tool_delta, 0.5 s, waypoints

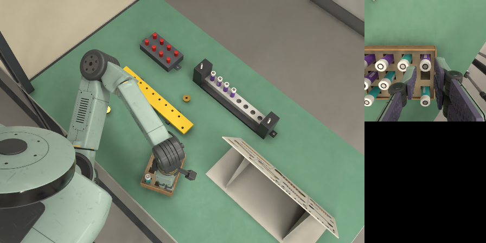R -3 1261 393, 0 100 1, -33 0 -94, 24. Base. Camera 1367, 3 90 43, 100 -3 0

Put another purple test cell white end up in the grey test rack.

R501499538499500500500 B500500500
